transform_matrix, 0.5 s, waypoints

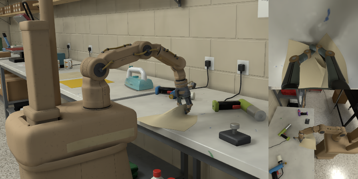R 523 19 25, 18 -1 -98, 14 -99 4, 0, tips 0 -1 118, 10 -3 119, -10 9 122. Camera -464 -1129 445, 51 83 -20, 85 -53 -4
matrix: 0.973 0.144 0.178 0.523 0.149 -0.989 -0.014 0.019 0.174 0.040 -0.984 0.025; gripper: 0.000; thumb: 0.000 -0.001 0.118; index: 0.010 -0.003 0.119; middle: -0.010 0.009 0.122

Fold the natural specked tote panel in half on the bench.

matrix: 0.974 0.144 0.173 0.521 0.144 -0.989 0.013 0.019 0.173 0.012 -0.985 0.063; thumb: 0.000 0.004 0.116; index: 0.010 -0.004 0.119; middle: -0.010 -0.001 0.119
